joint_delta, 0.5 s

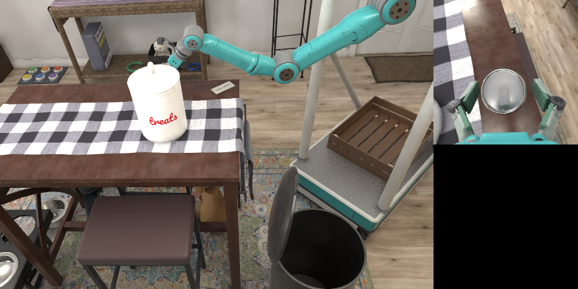R joints 40 52 69 -12 -82 -164, 943 -594 1014, 34 -55 -76, -85 -52 0, 91. Camera 1594 527 1815, -45 -56 -70, -74 67 -7

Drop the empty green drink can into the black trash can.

R500503501500497499473
